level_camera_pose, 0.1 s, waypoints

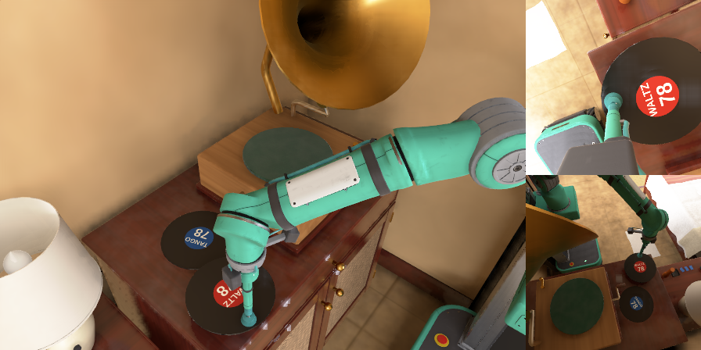R -28 794 445, 0 100 0, -59 0 81, 0. Camera 839, 0 66 75, 100 0 0
R493699361500600500441500581000

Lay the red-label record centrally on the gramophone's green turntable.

R501688369500600500440500580000
